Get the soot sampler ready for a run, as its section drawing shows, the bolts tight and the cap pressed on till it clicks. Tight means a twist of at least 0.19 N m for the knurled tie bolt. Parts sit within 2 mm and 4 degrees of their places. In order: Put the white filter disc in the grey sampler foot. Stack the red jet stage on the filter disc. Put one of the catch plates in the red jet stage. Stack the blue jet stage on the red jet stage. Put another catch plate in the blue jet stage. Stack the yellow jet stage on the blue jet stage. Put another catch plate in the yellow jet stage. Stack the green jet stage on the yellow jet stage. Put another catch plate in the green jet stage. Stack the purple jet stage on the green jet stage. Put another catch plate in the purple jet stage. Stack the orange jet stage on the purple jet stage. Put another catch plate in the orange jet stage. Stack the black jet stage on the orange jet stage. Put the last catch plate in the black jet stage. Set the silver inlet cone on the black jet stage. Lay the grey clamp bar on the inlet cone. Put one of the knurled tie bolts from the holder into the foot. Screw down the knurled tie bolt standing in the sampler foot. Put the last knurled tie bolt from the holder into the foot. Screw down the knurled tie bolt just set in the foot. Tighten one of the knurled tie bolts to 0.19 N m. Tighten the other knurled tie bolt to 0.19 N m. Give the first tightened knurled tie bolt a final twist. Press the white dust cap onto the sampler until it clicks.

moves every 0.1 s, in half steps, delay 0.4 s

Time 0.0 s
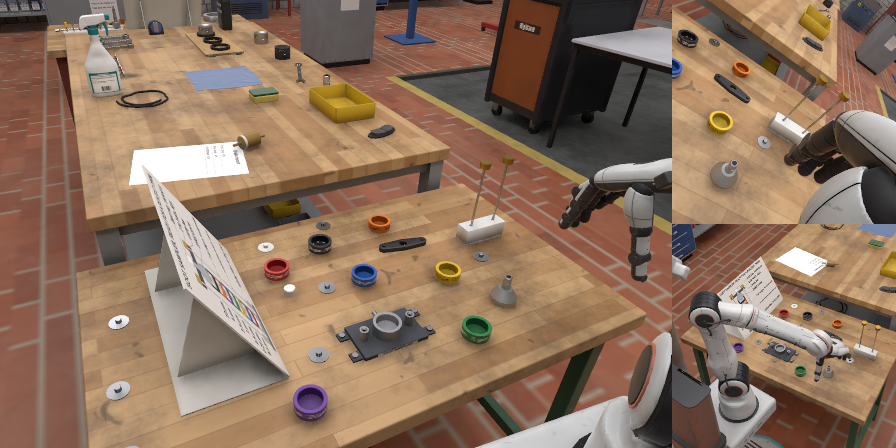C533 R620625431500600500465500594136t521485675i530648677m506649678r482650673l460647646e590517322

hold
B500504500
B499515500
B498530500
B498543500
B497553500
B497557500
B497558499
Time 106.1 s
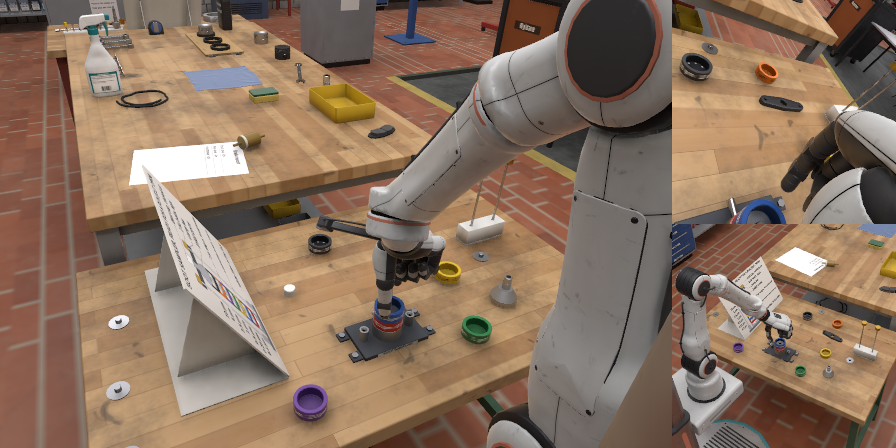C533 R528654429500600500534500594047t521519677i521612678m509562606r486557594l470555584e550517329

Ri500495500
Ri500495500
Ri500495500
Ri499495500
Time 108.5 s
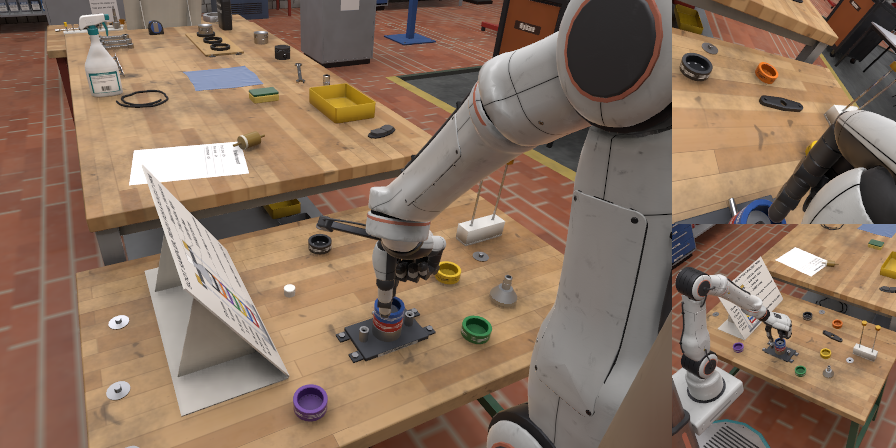C533 R528654429500600500534500594021t522525677i524574677m509562605r486557593l470555584e550517329

R497510499t500507500
R497510499t500506500
R497508499t500506500
R500504500t499506500
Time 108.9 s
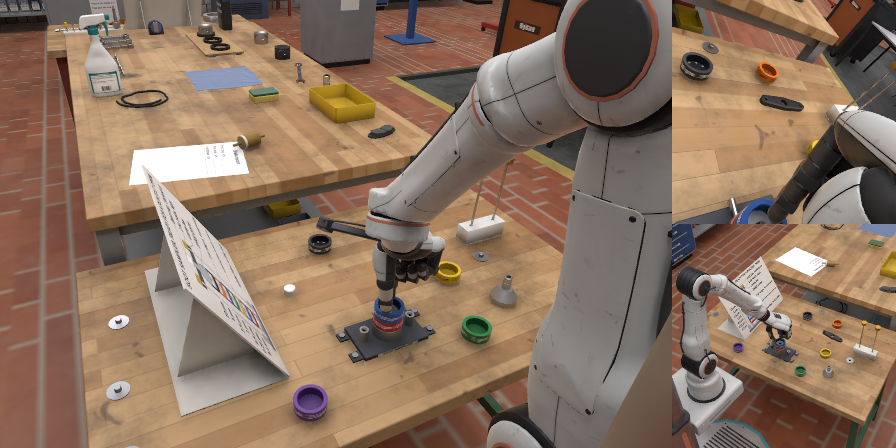C533 R528655430500600500534500594011t522535676i524573679m508562606r486557594l470555584e550517330

R500502500t499505500
Rt500505499i501493498m501500499r500500499l500500499
R502502499t500507498i501492497m501500496r500501496l500501497
Rt501506498m501499495r500500496l500500496
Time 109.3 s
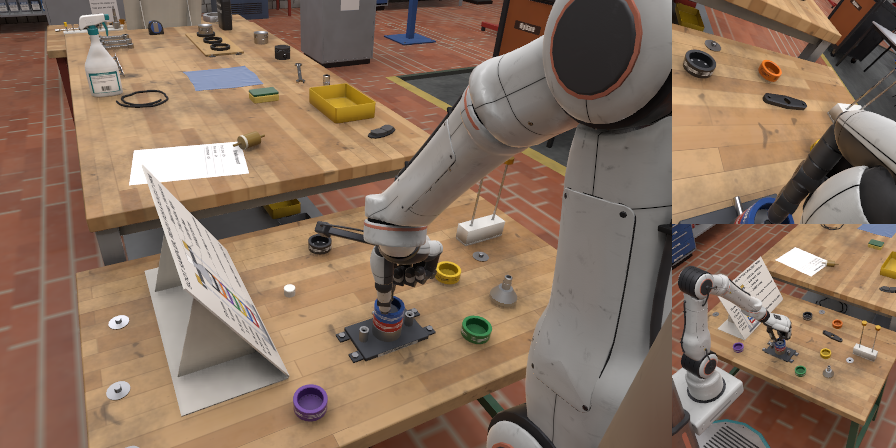C533 R527657430500600500533500594004t522543676i524573678m508562606r486557594l470555584e549517332

R503498501m500500495r500500496l501501497
R503496501m500500496r500501497l500501497
R503494501i500501501r500501497l500501498
R502494499t500504499m500500498l500500498
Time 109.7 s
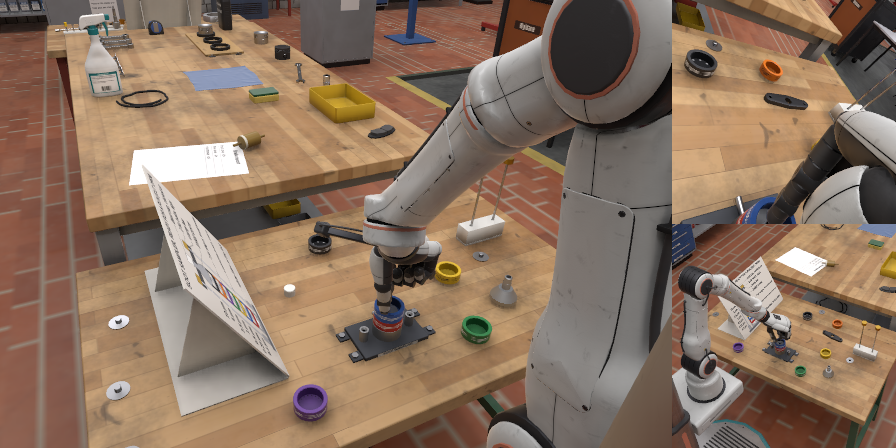C533 R527657429500600499533500594000t521544677i524568677m509562604r486557593l470556583e549517332

R502494499t500500501i499507502m500500507r500499506l501498505
R500494500t500503501
Rl500499505
Rt500505501
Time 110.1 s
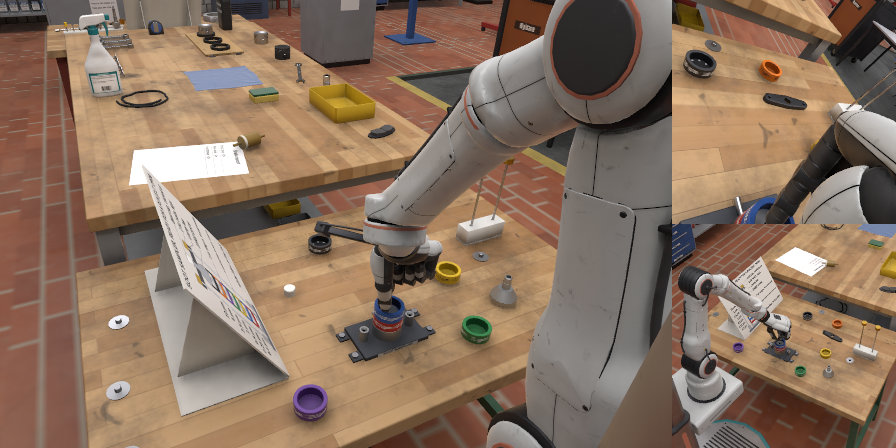C533 R527656430500600500534500594000t522548675i525567676m509562599r486558588l470557579e549517332

Rt500505500
Rt500505500
Rt500506500
R503500501
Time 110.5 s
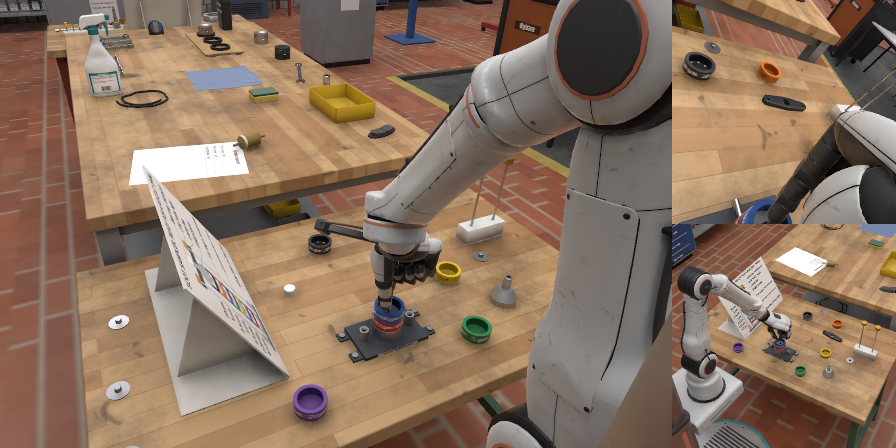C533 R527655430500600500534500594000t522550676i524573678m509562605r486557594l470555584e549517331

R504504500t500503499i500497499
R504506500t500509497i501490497m500500497r500500497l501501498
R503508501t501514495i503485495m500499495r500500496l501501496
R500508500t501516494i503484494r500500496
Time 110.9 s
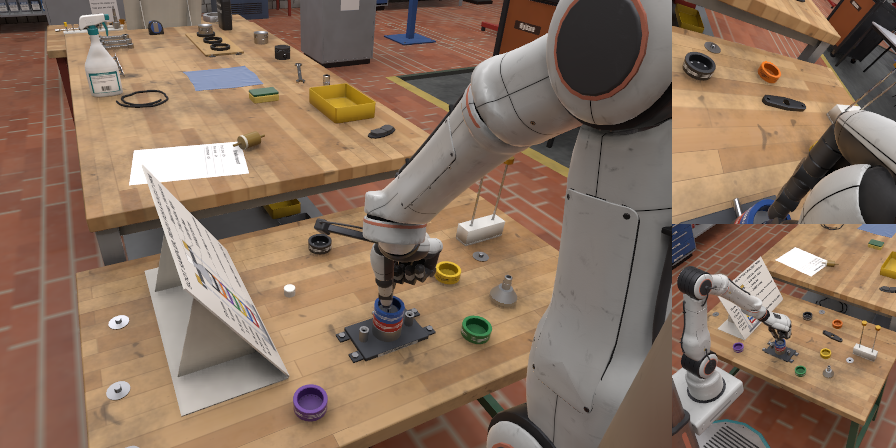C533 R527655430500600500534500594000t522555677i524574678m509562605r486557594l470555585e549517331

R500508500m500500495r500500496l501501496
R502506499t501515495m500500495r500500496l501501496
R502504499r499500496
R502502499m500500496r499501496l500500497
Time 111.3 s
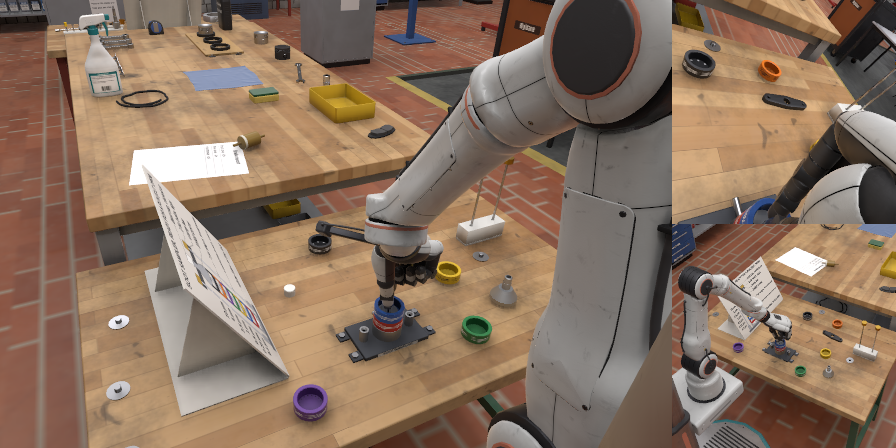C533 R528657430500600500533500594000t521557677i524573678m509562603r486557591l470556583e549517332

R502502499m500500496r500501496l500500497
R502502499m500500496r500501496l500501497
R500502500m500501496r500501496l500501497
Rr499501497
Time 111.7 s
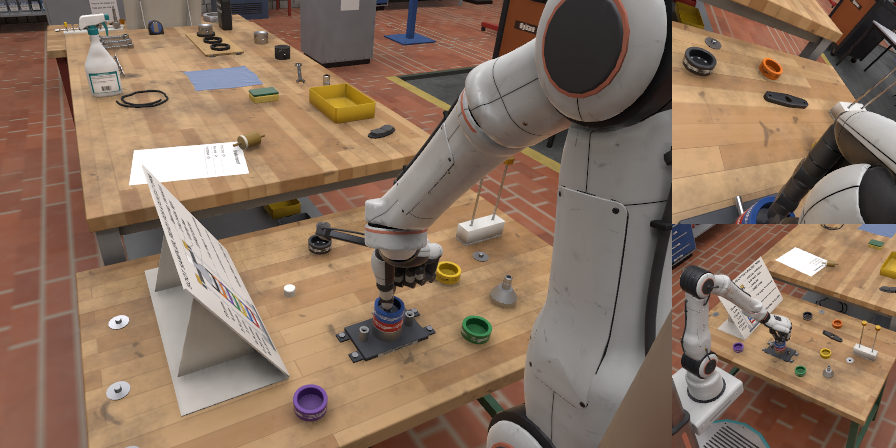C533 R528658430500600500534500594000t521557676i524572678m509561597r486557586l471557578e548518334

Rm500502498r499502498l500501498
Rm500502498
Rr500502499l500501499
Rr500502499
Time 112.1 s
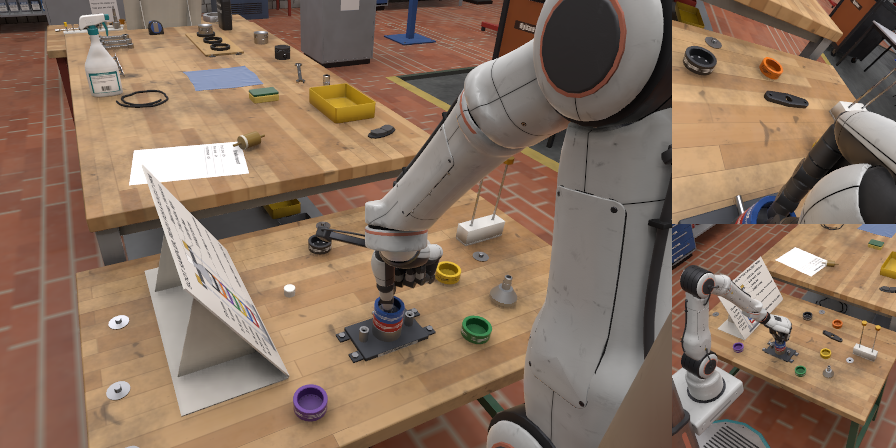C533 R528659430500600500534500594000t521557677i524572678m509562592r486558582l470558574e548518334

R502500499
hold
R504500498
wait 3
R503500501
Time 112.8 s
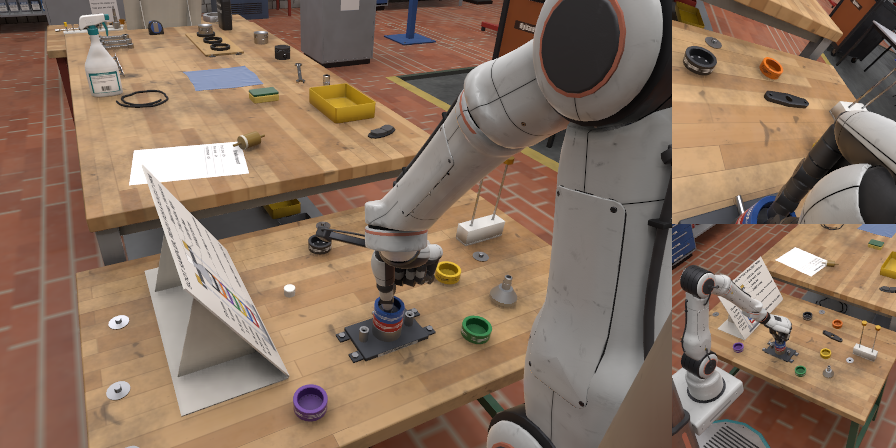C533 R528659430500600500534500594000t521557677i524572678m509564589r486561579l469559572e548518334

R504500500
hold
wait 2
R502496499
R502492499
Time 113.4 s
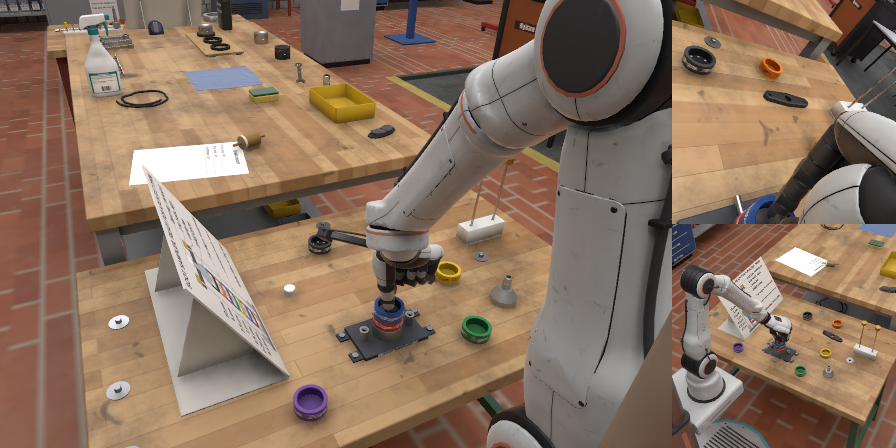C533 R528659430500600500534500594000t521557677i524572678m509564589r486561579l469559572e548518334

R499484498
R499476498
R500472500
R502474499
R502476499
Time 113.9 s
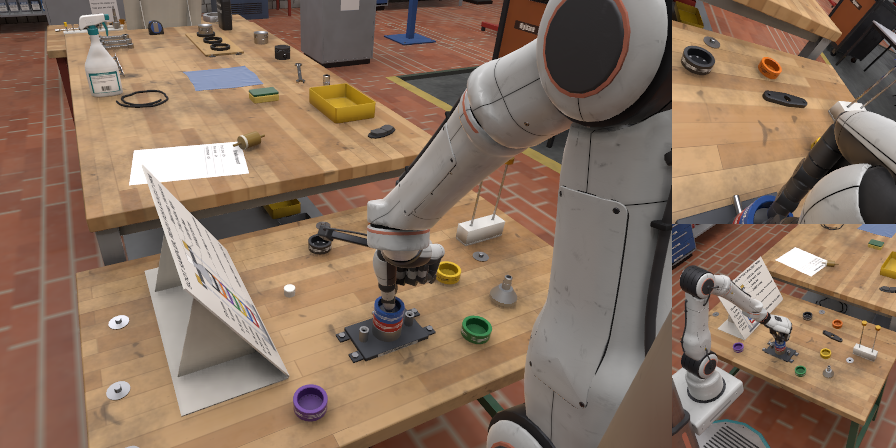C533 R529658430500600500534500594000t521557677i524573678m509564589r486561579l469559572e549518333

R502482499
R502490499
hold
hold
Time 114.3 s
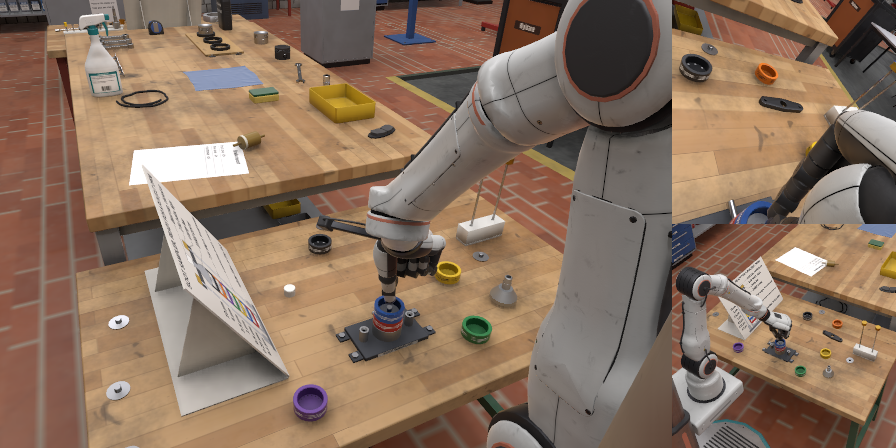C533 R528653430500600500534500594000t521557677i524573678m509564589r486561579l469559572e550517329

hold
R506498506500502500500t501510496i501490496m500499501r500500501l500500501
R512498514500504500500t500491500i498511501m500498507r500498506l500500504
R522498527500506500500t501475501i498533502m500498514r500496512l501497509
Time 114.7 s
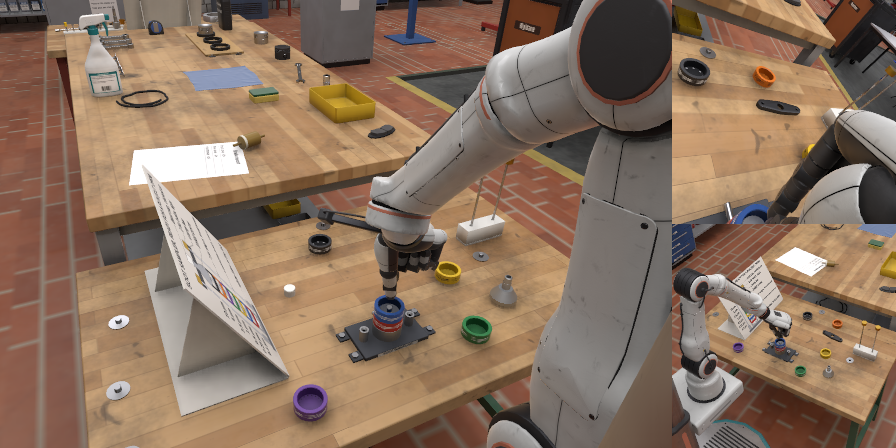C533 R528651430500600500534500594000t521557677i524573678m509564589r486561579l469559572e551517327

R531498540500510500500t500466501i497538501m500499509r500499508l502496510
R540496548500512500500t500471500i499528499r500499504
R546496555502514499500t499484499i499513498m499500503r500500503l501499504
R549496560502514499500m499500505r500500503
R551500559502514499500t500498500m500500505r500500503
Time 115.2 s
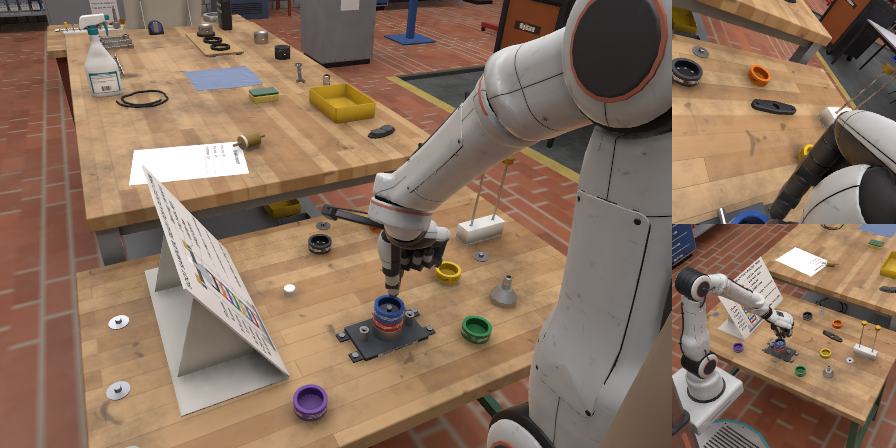C533 R531650433500600500536500593002t522549677i523583679m509562596r486558585l469558576e551517329

R551504559502514499500i500501500r500499502
R550510557502512499500
R551514554502510499500
R552518556504510498500
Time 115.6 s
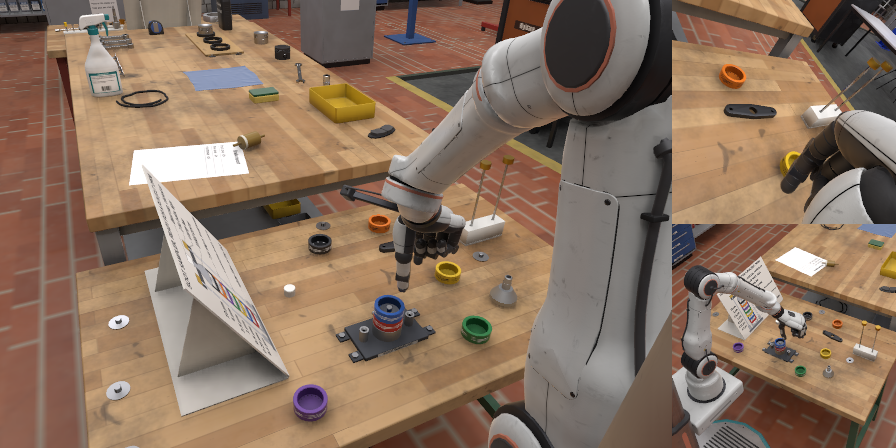C533 R540650445500600499545501589045t521521677i521612678m508562603r486558592l470555584e550519338

R552518556504510498500
R551518554501510497500
R548522554502510499500
R544528551504508498500
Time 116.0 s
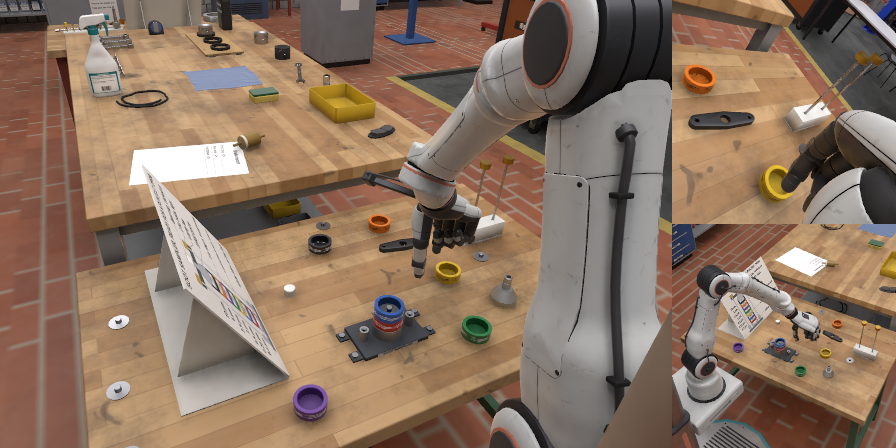C533 R551653458499600499553502585046t521520677i521613678m509562605r486557594l470555584e551522349

R533536539504506498500
R519538522
R508532507
R502520499
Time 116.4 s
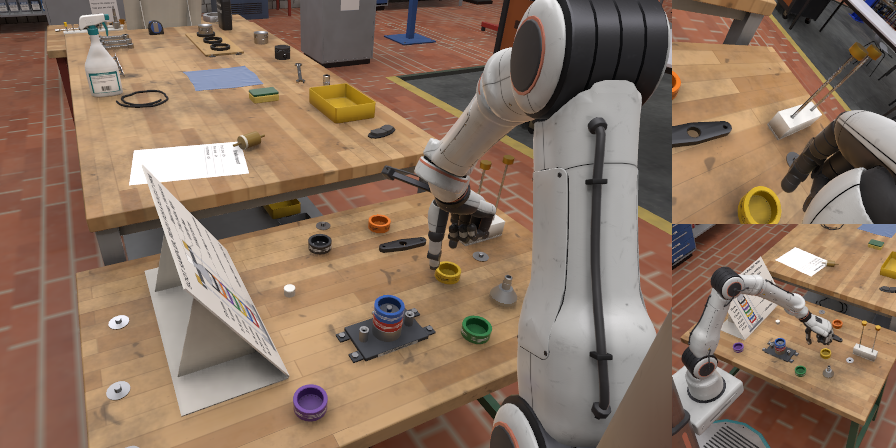C533 R562657470499600498559502581046t521520677i521613678m509562605r486557594l470555584e553528361

R499508498
hold
hold
hold
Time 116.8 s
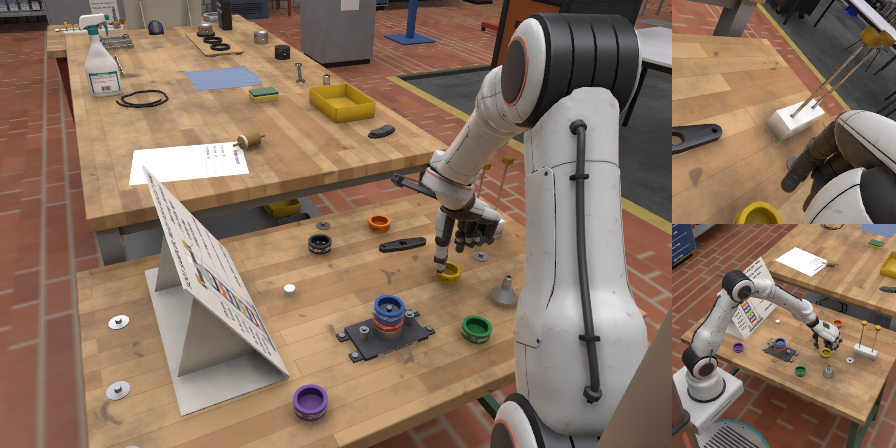C533 R567666476500600499561501579046t521520677i521613678m509562606r486557594l470555584e554533369

hold
R499506498
R499514498
R499520498
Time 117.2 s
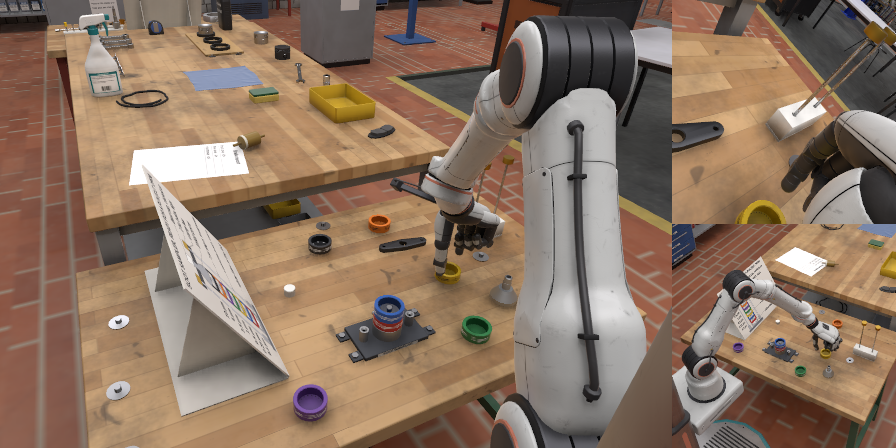C533 R567667476500600500561500579046t521520677i521613678m509562606r486557594l470555584e554534370

R499522498
R501522497
R501520497
R501516497
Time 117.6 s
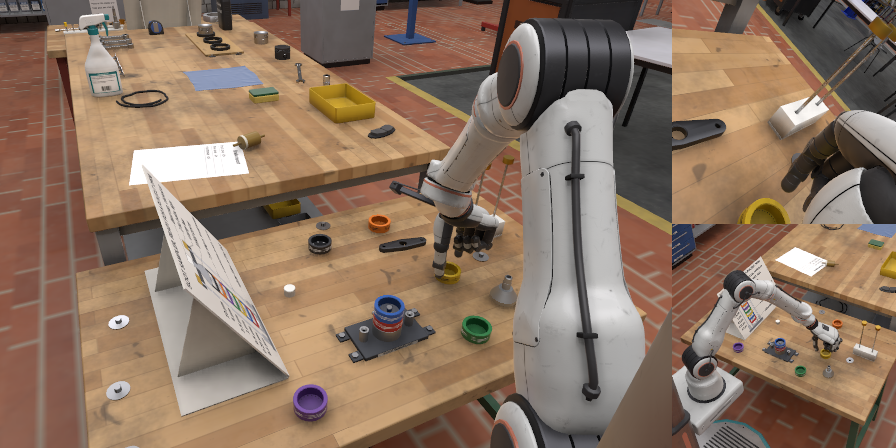C533 R567669476500600500561500579046t521520677i521613678m509562606r486557594l470555584e554535371

R500510500
R500502500
hold
hold
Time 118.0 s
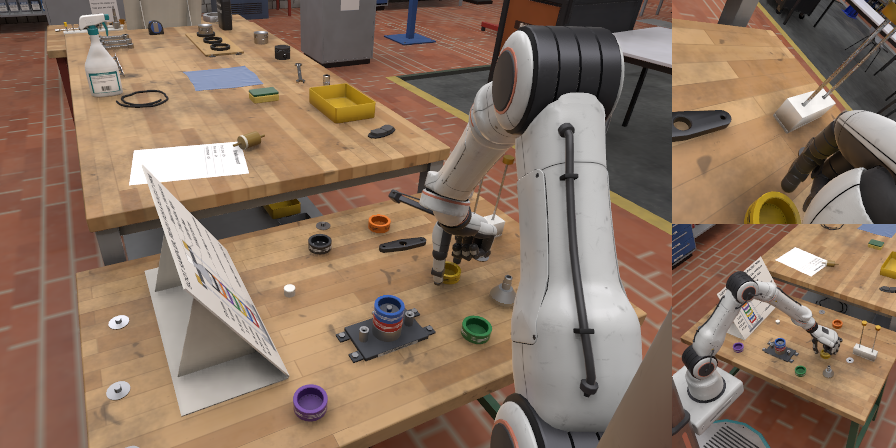C533 R567674476500600499561500579046t521520677i521613678m509562606r486557594l470555584e554537373

hold
Rt500504500i500497500
Rt500506500i500495500
hold
Rt500505500i500495500
Rt500504500i500495500
Rt500504500i500495500
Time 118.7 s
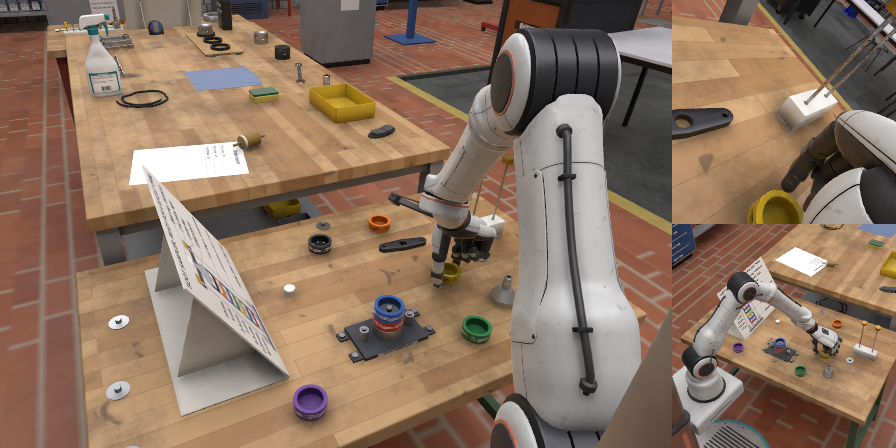C533 R567675476500600500561500579045t521520677i521613678m509562606r486557594l470555584e554538374

Rt500505500i500495500
Rt500501500i500499500
Rt500505499i500495499m500500499r500500499
Rt501509498i501491498m500499495r500500496l500501497
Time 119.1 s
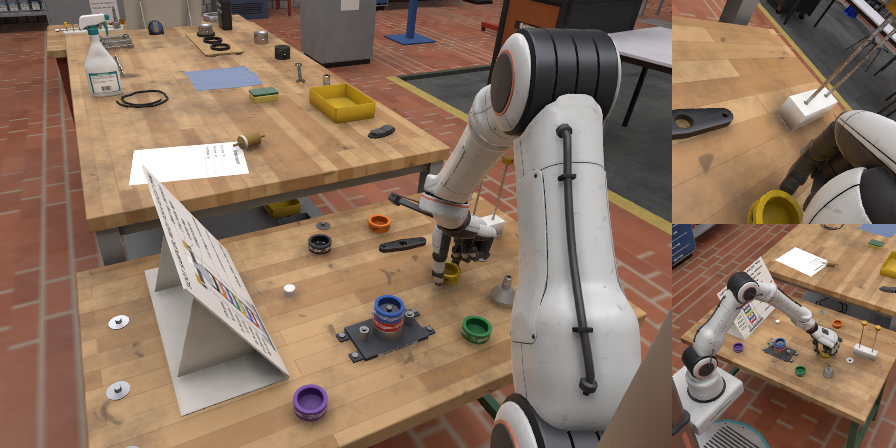C533 R567675476500600500561500579036t521527677i521606678m509562606r486557594l470555584e554538374

Rt501513498i502488498l501500496
Rm500500495r500500496l501501496
Ri501488498m500500495r500500496l501501496
Rr500500496
Rt501512498m500500496r500501496l500501497
Rm500500496r500501496l500501497
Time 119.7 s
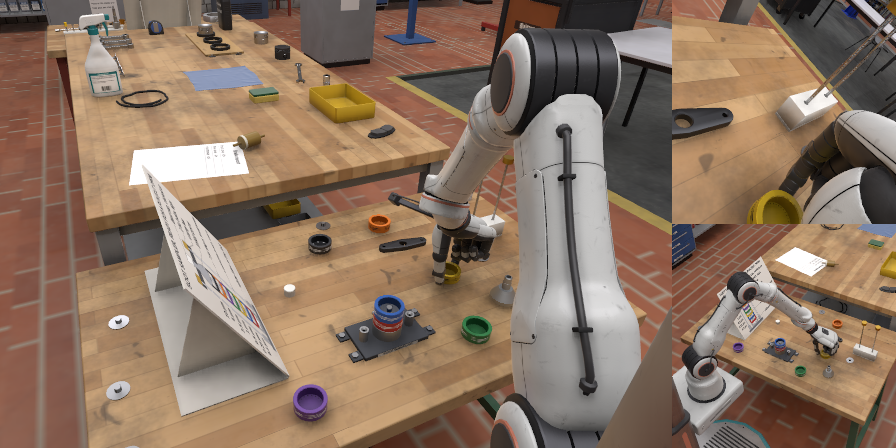C533 R567675476500600500561500579032t521529676i521603678m509561601r486557590l470556582e554538374

R501492497
R498484496m500500496r499501496l500501497
R497472495
R496460493500498500500m500501497r499501497l500501497
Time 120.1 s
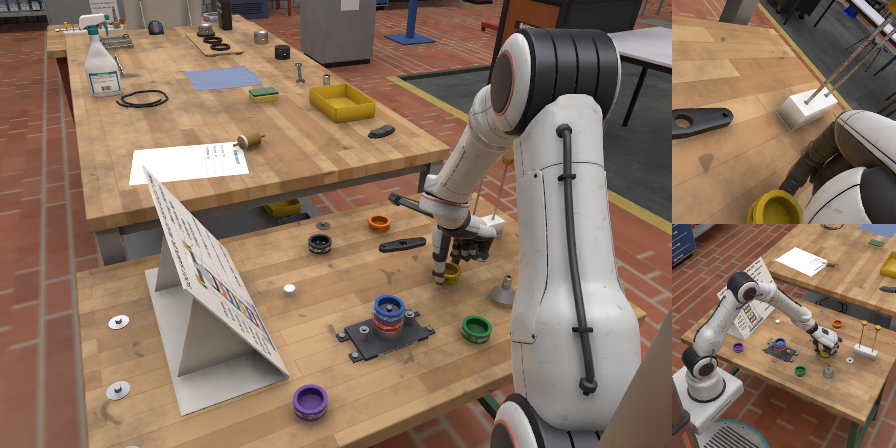C533 R567675476500600500561500579031t522530677i521603678m509561596r486557586l470557578e554538374

R494444489500496500500t500512498m500502498r500502498l500501498
R492432486500496500500
R487428480500494500500
R480432472498492501500m500501499r499502499
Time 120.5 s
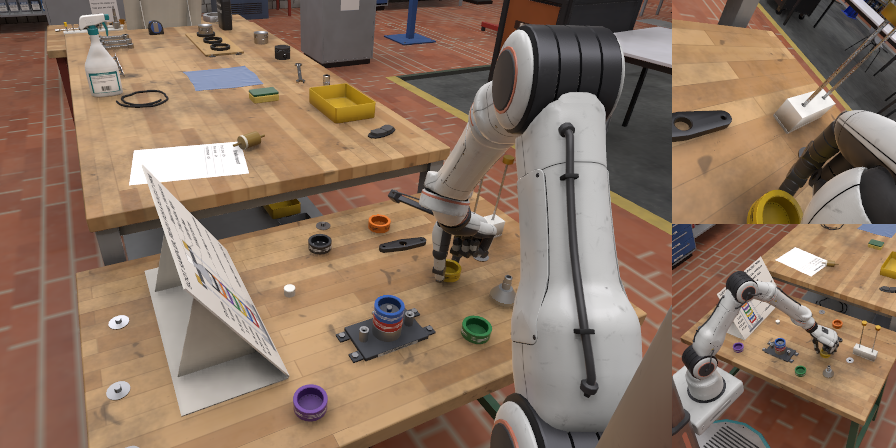C533 R566672476500600500561500579031t522530677i521603678m509562591r486558581l469558574e554536372

R470446462498490501500
R461460451498490501500
R454478441498488501500
R450488438498488501500
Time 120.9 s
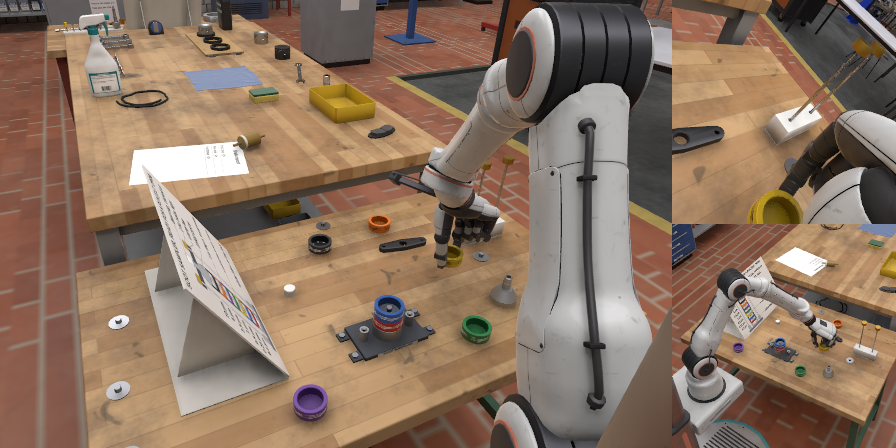C533 R565659473500600501558499581032t521530677i521603678m509563589r486560580l469559572e554529363

R450496438498488501500
R450496438498488501500
R451496436498488501500
R449496437498488501500
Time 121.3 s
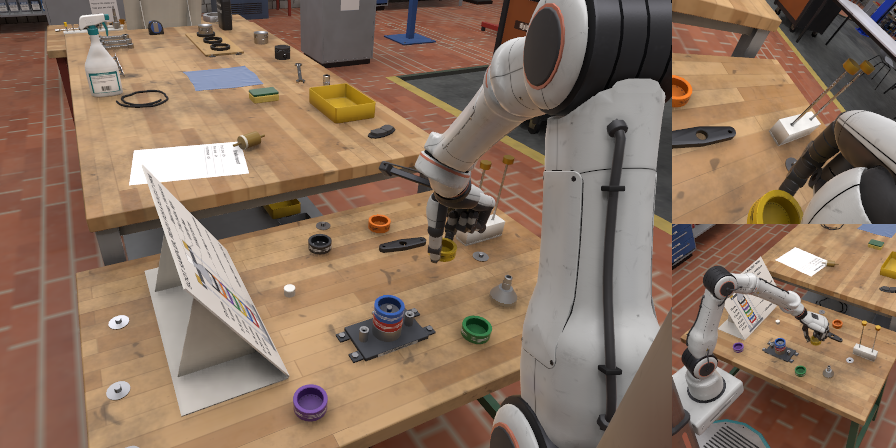C533 R557650463500600500552499586033t521530677i521603678m509564589r485561579l469560572e552523351

R450498438498488501500
R450500438498490501500
R452504442496490502500
R454510445496492502500
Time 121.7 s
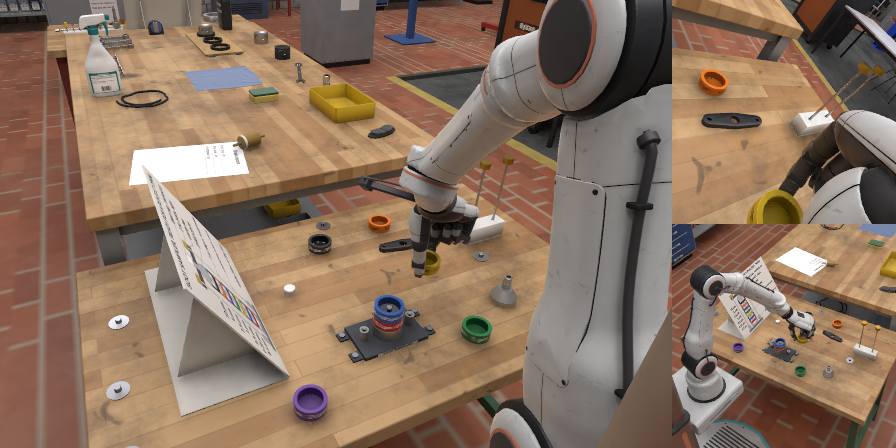C533 R546649450501600501544499590033t521530677i521603678m509564589r485561579l469560572e551519340

R462514457498494501500
R473516467498496501500
R481514478
R491510487
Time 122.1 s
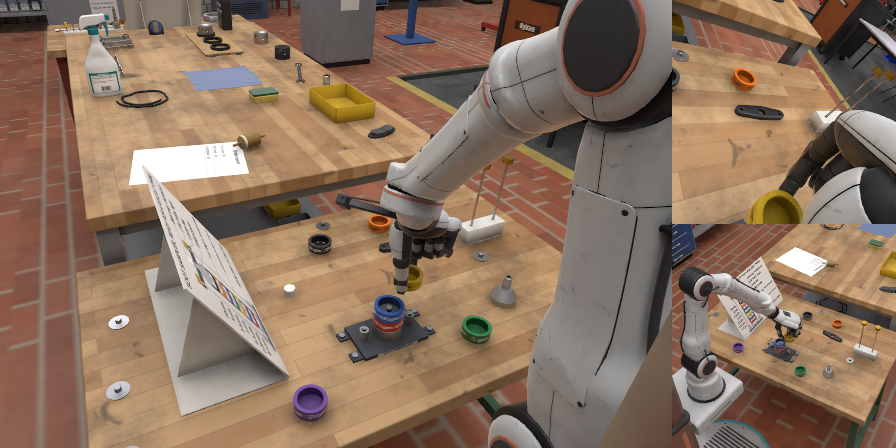C533 R535649437501600501537499593033t521530677i521603678m509564589r485561579l469560572e551517331

R497504495
hold
hold
hold
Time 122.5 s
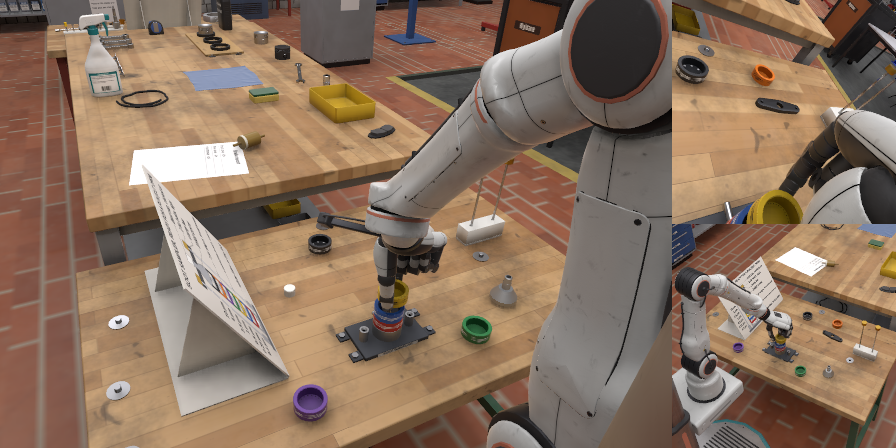C533 R529652430501600500534499594033t521530677i521603678m509564589r485561579l469560572e550517329

R500502500
R500504500
R500506500
R500504500
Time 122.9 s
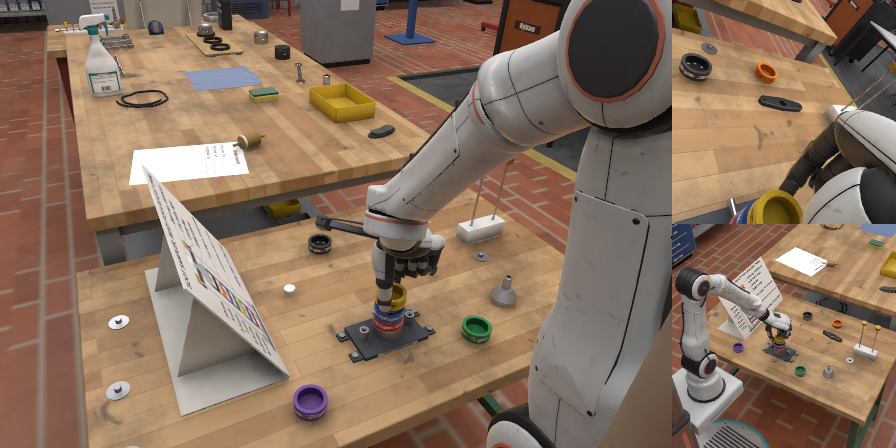C533 R528653429501600500534500594033t521530677i521603678m509564589r485561579l469560572e550517329

R500504500
R500502500
R500502500
R502502499
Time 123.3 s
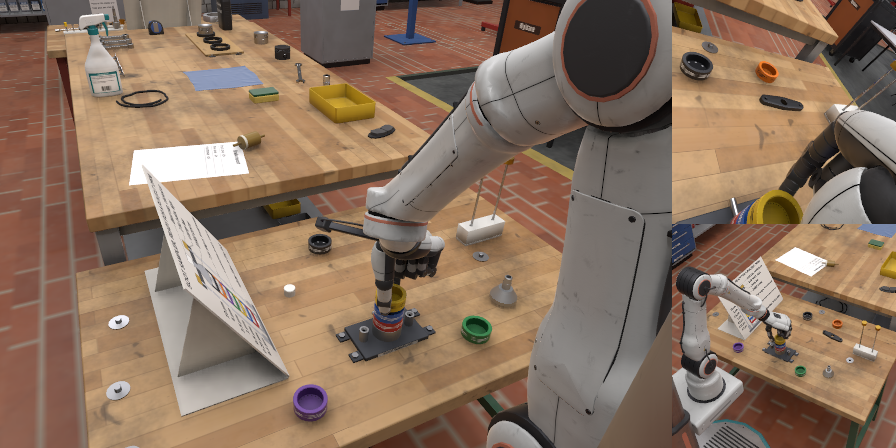C533 R528654429501600499534500594033t521530677i521603678m509564589r485561579l469560572e550517330

R502502499
R502502499
R502502499
R500502500
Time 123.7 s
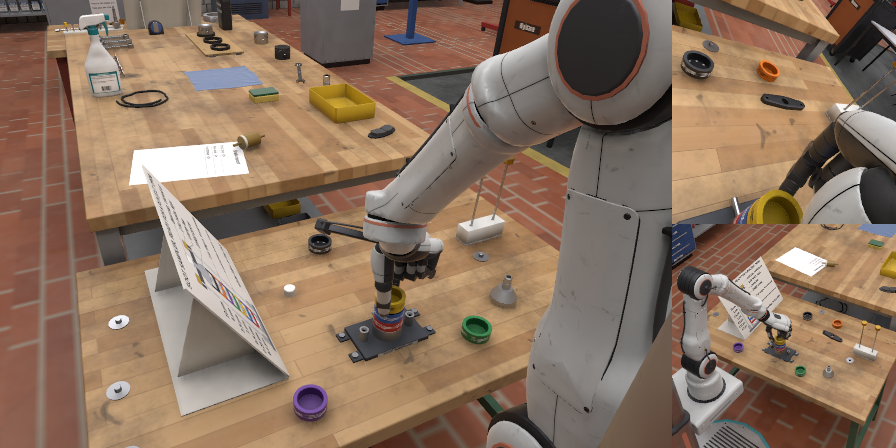C533 R528655430501600500534500594033t521530677i521603678m509564589r485561579l469560572e549517331

hold
hold
R502500499t500509499i501491499
Rt500503500i500497500
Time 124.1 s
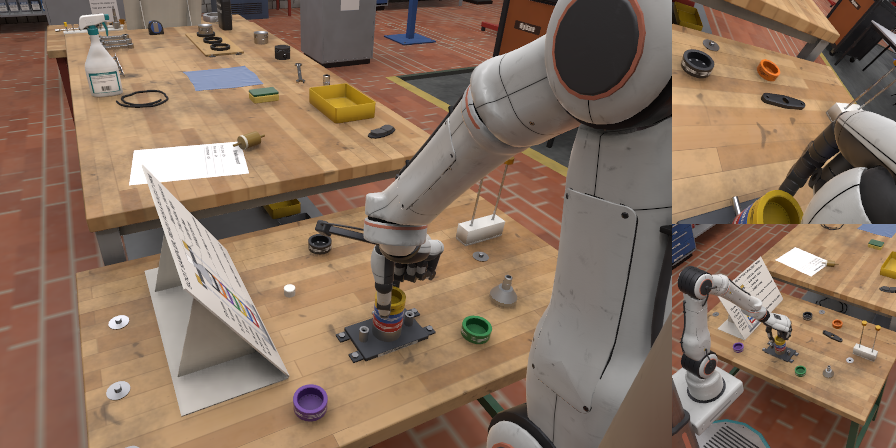C533 R528656430500600500534500594033t521530677i521603678m509564589r485561579l469560572e549517332

Rt500499500i500501500
Rt500499500i500501500
Rt500498500i500502500
Rt500498500i500502500
Rt500493500i500506500m500499503r500499502l500499502
Rt500494500m500499508
Rt500496500i500503500m500499508r500497509l501497507
Rm500500509r500498506l502496506
Rm500499508r501496506l501498507
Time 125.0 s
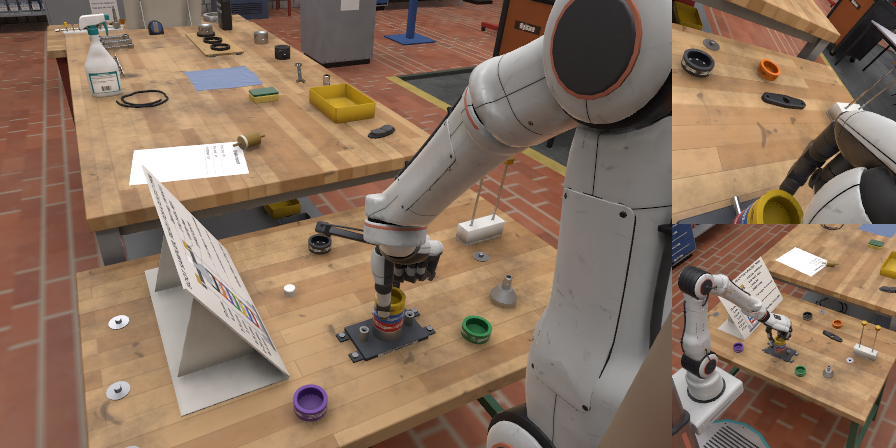C533 R528656430501600500534500594037t521527677i521606678m509564589r485561579l469560572e549517332

Rm500499507r501498505l501499505
Rl500501504
Rm500500502r500500503l501500503
Rr499501502
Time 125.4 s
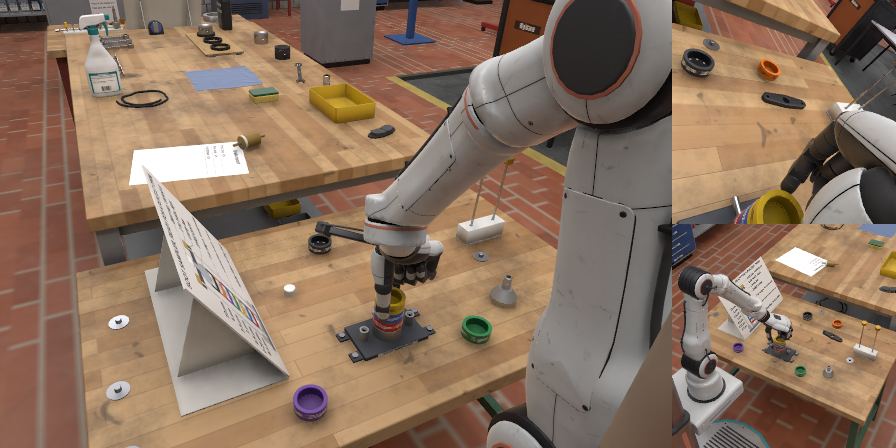C533 R528657430501600500534500594044t521521677i521611678m509563599r486558587l470555579e549517332

Rr499501502
R500490500
R500480500r500501501
R501466497
R501460497
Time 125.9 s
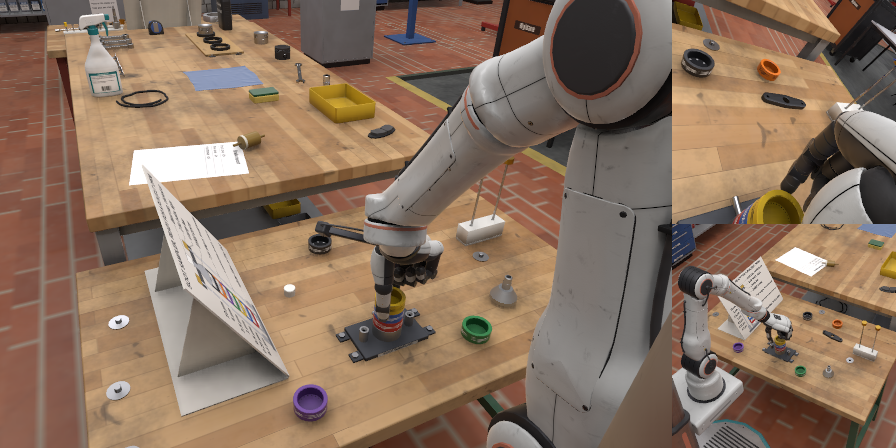C533 R528656430501600500534500594043t521521677i521611678m509562605r486556592l470555584e549517332

R502464499
R502478499
R500488500
hold
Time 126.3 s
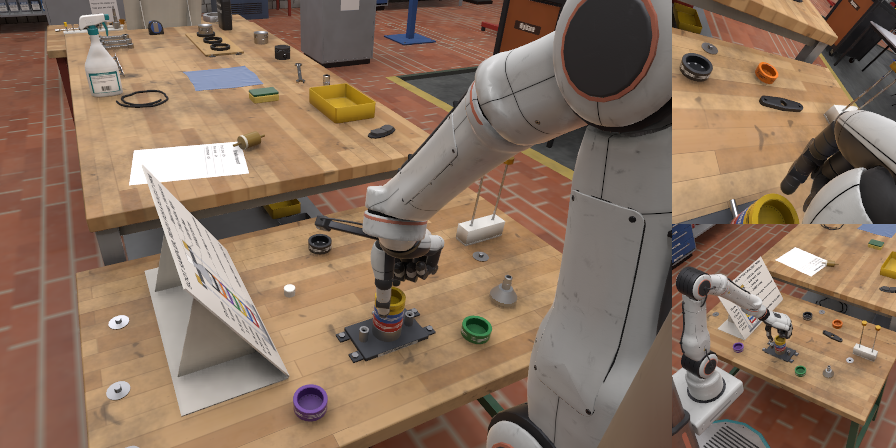C533 R528653430501600500534500594043t521521677i521611678m509562605r486557593l470555584e550517329

hold
R502500499
Ri500501500
Rt500496500i500506501
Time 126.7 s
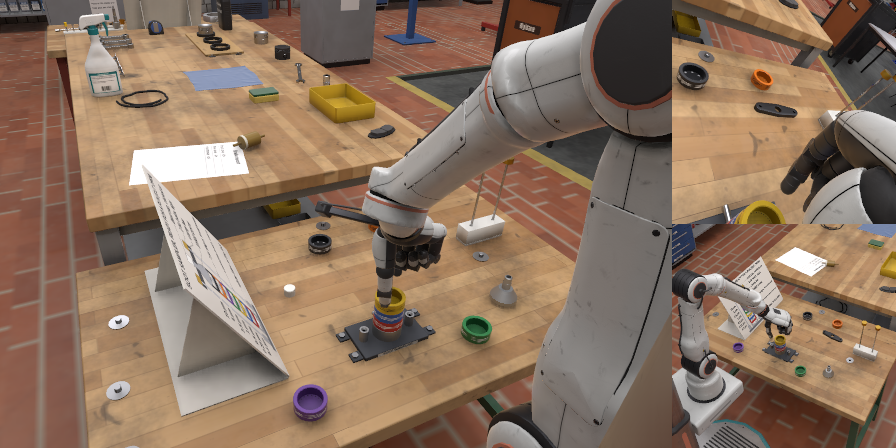C533 R528647429501600500534500594043t521521677i521611678m509562605r486557593l470555584e552516324

Rt500485502i500517502
Rt501478501i500529500
Rt501469498i501529498
Rt500477497i501517498
Ri501509498
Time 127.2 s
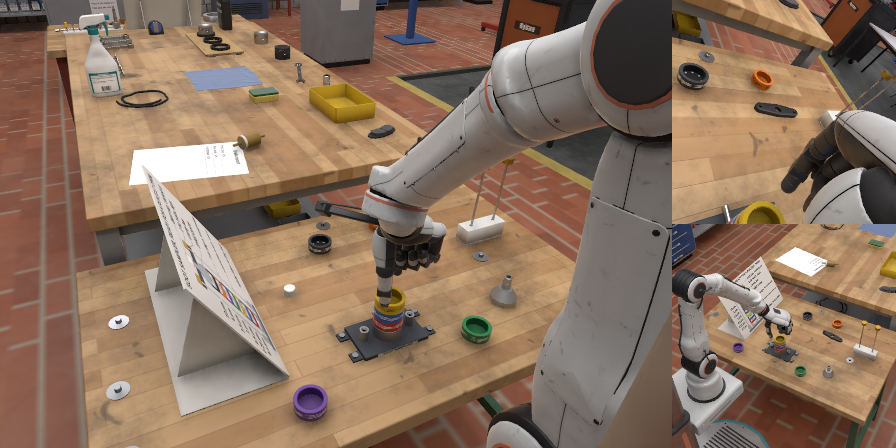C533 R528647429501600500534500594047t521520677i521614678m509562605r486557593l470555584e552516325

Ri500503499
hold
Rt501502501i500498501
R507498505t501508502i500492502
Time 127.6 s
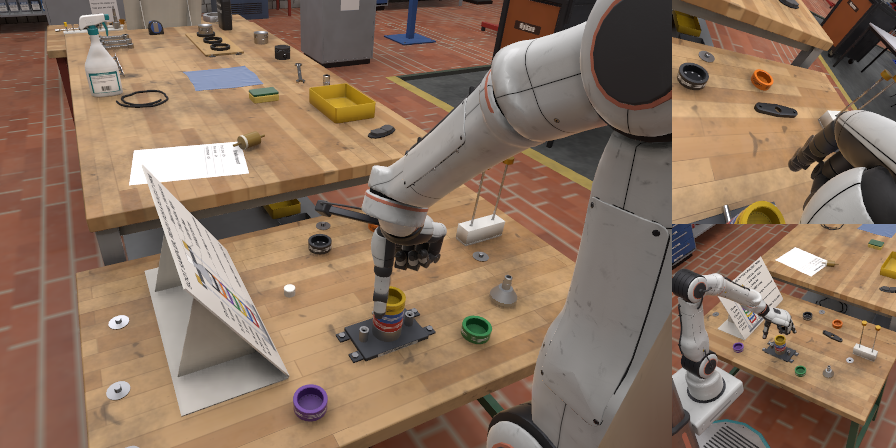C533 R528647429501600500534500594096t521486676i522646677m509562605r486557593l470555584e552516325

R515498515500504500500t500511501i500489501
R528498526500508500500t500513500i500489500
R540496535500512500500t500509500i500493499
R550496545500516500500i500491500
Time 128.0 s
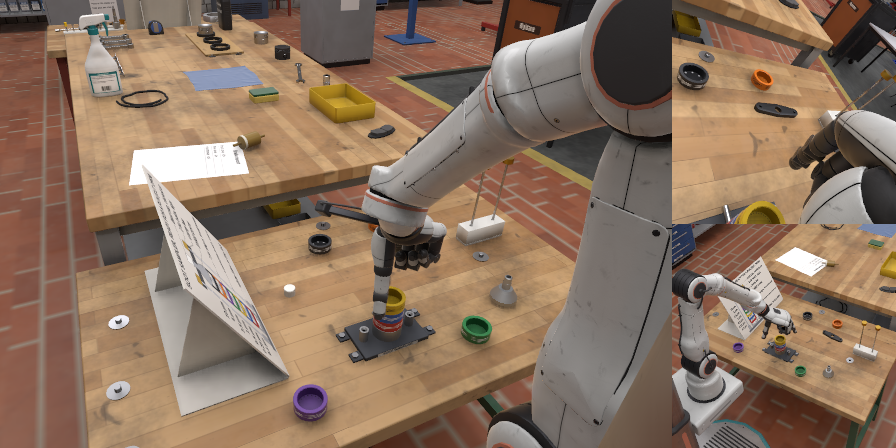C533 R528647430501600500534500594098t521485676i522647677m509562605r486557593l470555584e552516325

R558496555502518499500t500503498i500488500
R560498558502518499500t500509500i500489500
R559498557502518499500t500512500i500490500
R560500558502518499500t500512500i500489495
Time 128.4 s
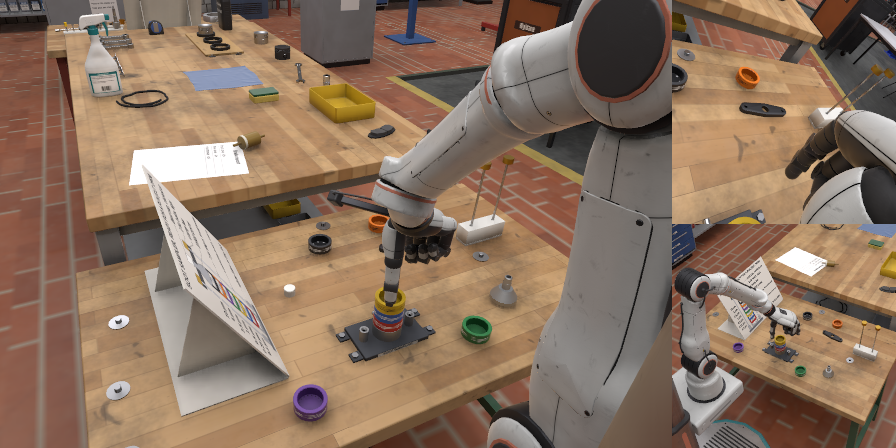C533 R534647436500600499540501591075t522500677i522632678m509562605r486557593l470555584e551517328

R559504557502518499500t500511500i500489491
R558508555502516499500t500509498i501489484
R556512556503514496500t500509493i502488483
R555516559503514496500t500510485i502489488
